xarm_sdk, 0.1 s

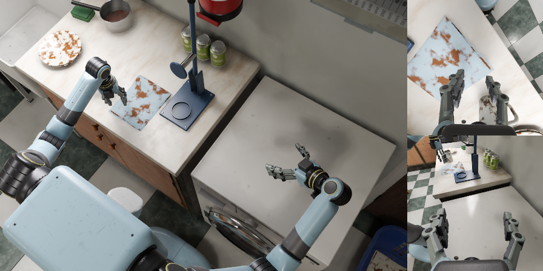R 554 -254 235, 23 83 -50, 96 -27 0, 104. L 445 421 107, 2 -1 -100, -72 69 -2, 46. Camera 67 -386 1432, 31 30 -90, 58 -81 -7
right.set_servo_cartesian([553.6, -254.3, 235.5, -179.8, -59.8, 74.3])
right.set_gripper_position(847)
left.set_servo_cartesian([445.1, 421.4, 107.0, -178.9, 0.2, -133.8])
left.set_gripper_position(379)

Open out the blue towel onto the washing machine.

right.set_servo_cartesian([553.2, -254.1, 235.9, -179.8, -59.9, 74.3])
right.set_gripper_position(850)
left.set_servo_cartesian([444.8, 422.0, 106.7, -179.4, 0.3, -135.0])
